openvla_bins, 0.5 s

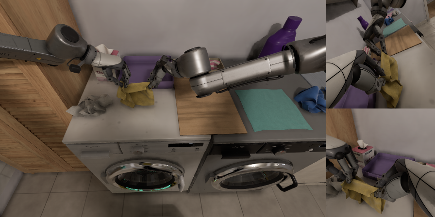R -50 -102 645, -58 60 56, -15 -75 64, 0, tips 17 42 135, 26 53 135, 6 54 137, -11 51 132. L -169 -98 638, 9 62 78, -93 34 -16, 0, tips 19 -51 131, 25 -64 136, 6 -60 134, -11 -57 131. Base. Head 0 49. Camera 556, 0 -66 -76

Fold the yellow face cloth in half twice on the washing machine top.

128 176 131 128 128 128 0 128 128 128 128 128 128 128 128 128 128 128 128 128 176 130 128 128 128 0 128 128 128 128 128 128 128 128 128 128 128 128 128 128 128 128 128
